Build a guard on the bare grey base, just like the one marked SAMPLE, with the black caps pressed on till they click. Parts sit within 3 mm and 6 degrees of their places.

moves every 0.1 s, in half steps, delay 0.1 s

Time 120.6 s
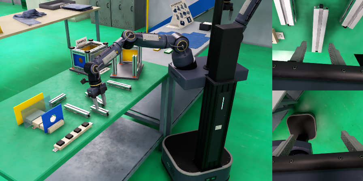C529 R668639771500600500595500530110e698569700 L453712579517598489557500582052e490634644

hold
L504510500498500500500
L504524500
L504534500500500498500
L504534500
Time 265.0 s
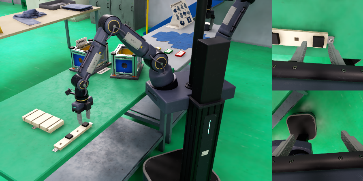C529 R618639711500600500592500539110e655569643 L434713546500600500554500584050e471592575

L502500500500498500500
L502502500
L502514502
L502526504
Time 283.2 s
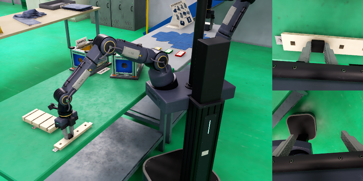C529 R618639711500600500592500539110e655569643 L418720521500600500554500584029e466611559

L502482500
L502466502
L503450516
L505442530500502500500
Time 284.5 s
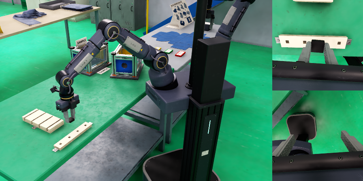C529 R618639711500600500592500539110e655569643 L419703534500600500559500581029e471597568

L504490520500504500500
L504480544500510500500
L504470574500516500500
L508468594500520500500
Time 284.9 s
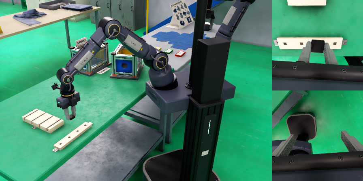C529 R618639711500600500592500539110e655569643 L419701539500600500562500578029e472594570

L507468608500524500500
L510468610500524498500
L508468610500524500500
L508468610502524500500
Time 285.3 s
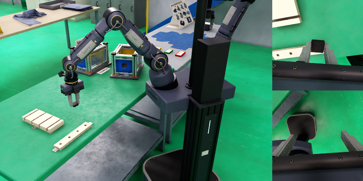C529 R618639711500600500592500539110e655569643 L421695562500600499574500567029e476586579

L508468612502524500500
L508468612500524498500
L508468614500526500500
L508470612500524500500
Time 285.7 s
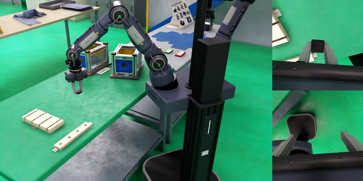C529 R618639711500600500592500539110e655569643 L422688587500600499586500551029e482579587

L508468614502524500500e511490513
L508468614502524500500
L508468612500526500500
L508468612500526500500
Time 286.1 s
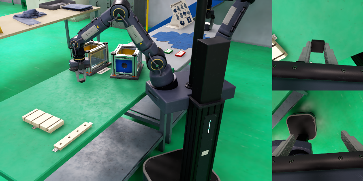C529 R618639711500600500592500539110e655569643 L423681611500600500594500535029e484577590

L508468612500524500500
L508468614502524500500
L508468612502524500500
L508470610500524500500
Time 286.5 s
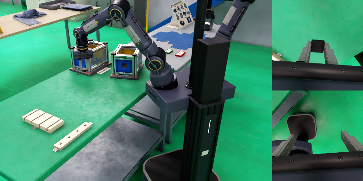C529 R618639711500600500592500539110e655569643 L424675634500600500598500518029e481579595

L508470610500524500500
L510470610500524500500
L510468612500524500500
L508468610502524500500
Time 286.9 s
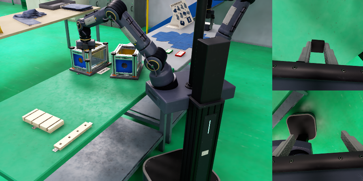C529 R618639711500600500592500539110e655569643 L426670654500600499600500504029e477581601

L507470608502518500500
L506476598500512500500
L506492574500508502500e480528544
L504504548
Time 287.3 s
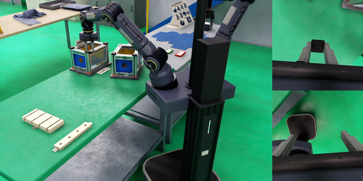C529 R618639711500600500592500539110e655569643 L427664676500600499600500492029e472587613

L502506522
L503502506
hold
hold
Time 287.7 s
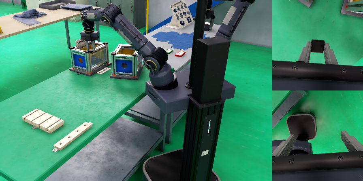C529 R618639711500600500592500539110e655569643 L427666680500600500600500491029e470590617

hold
hold
L500498496
L499498494
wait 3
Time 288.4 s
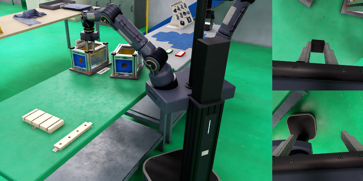C529 R618639711500600500592500539110e655569643 L427666680500600500600500491029e470590617

B502498500
B507491498
B514481496
B522471494
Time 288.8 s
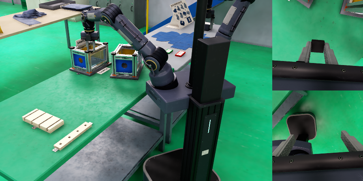C529 R620639714500600500592500538110e657569646 L429666684500600500600500490029e472590621

B529462492
B534455490
B537450489
B540447488
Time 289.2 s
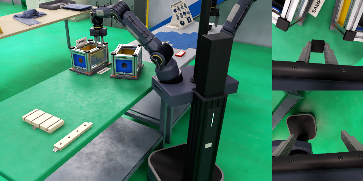C529 R633639730500600500593500536110e666569658 L441666704500600500599500488029e481590636

B541445488
B540448488
B538449489
B534454490
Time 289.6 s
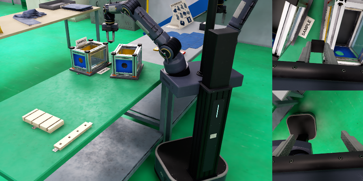C529 R653639754500600500595500532110e686569684 L460666736500600500599500484029e499590670

B528462492
B523471493
B515481495
B507491498
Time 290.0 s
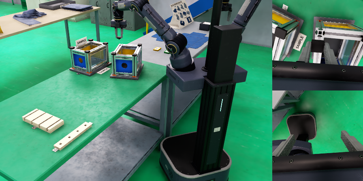C529 R665639767500600500595500531110e695569695 L472665752499600500598501482029e509590685

hold
hold
hold
hold
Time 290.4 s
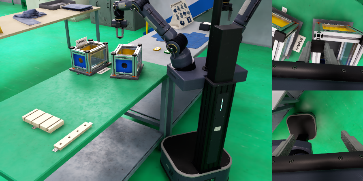C529 R665639767500600500595500531110e696569696 L471666752500600500598500482029e509590686

hold
hold
hold
L504492500
L506490501
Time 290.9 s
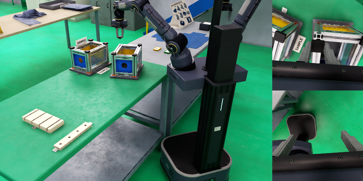C529 R665639767500600500595500531110e696569696 L472666753500600500598500482029e509590686

L506506501
L502524500
L500524498
hold
